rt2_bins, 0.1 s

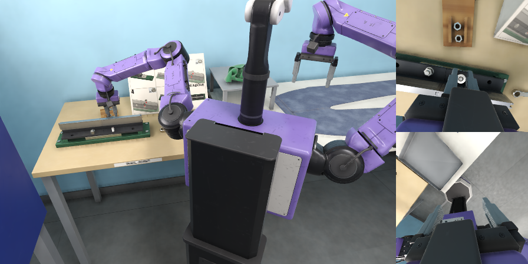R 336 -126 1169, 0 0 -100, 0 -100 0, 94. L 253 702 890, 17 13 -98, 60 -80 0, 22. Base. Camera -576 -134 1527, 75 35 -56, 42 -91 -1

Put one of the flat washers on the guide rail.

0 128 128 128 128 128 128 0 129 128 128 128 128 127 255 128 128 128
